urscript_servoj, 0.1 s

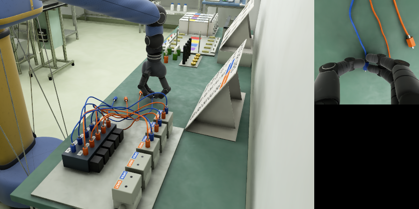R joints 83 24 -106 74 -70 -2 -28, 881 -140 22, 1 0 -100, -98 19 -1, 3, tips 0 -16 159, 15 7 161, -15 13 161. Torso joints 847. Camera 1176 -1233 622, -22 84 -49, 97 26 2
servoj([1.4495, 0.4137, -1.8451, 1.2873, -1.2240, -0.0304, -0.4927])
rq_move(249)
set_thumb([0.000, -0.016, 0.159])
set_index([0.015, 0.007, 0.161])
set_middle([-0.015, 0.013, 0.161])
set_torso([0.847])

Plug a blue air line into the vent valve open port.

servoj([1.4577, 0.4171, -1.8407, 1.2935, -1.2342, -0.0250, -0.4905])
rq_move(255)
set_thumb([0.000, -0.010, 0.156])
set_index([0.015, 0.003, 0.158])
set_middle([-0.015, 0.007, 0.158])
